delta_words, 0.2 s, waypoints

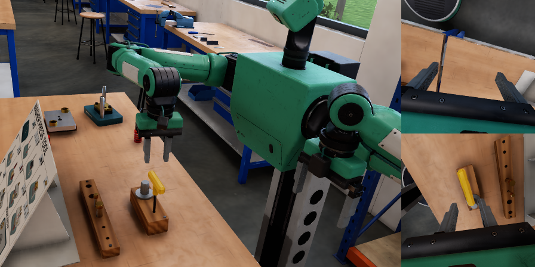R -60 497 866, 0 100 1, -94 0 -33, 40. L 286 421 615, 0 100 0, 51 0 -86, 110. Base. Camera 1592, 5 43 90, 99 -11 0

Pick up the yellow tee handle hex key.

R right 7 down 20 near 17 ccw 7 L right 0 B500500500
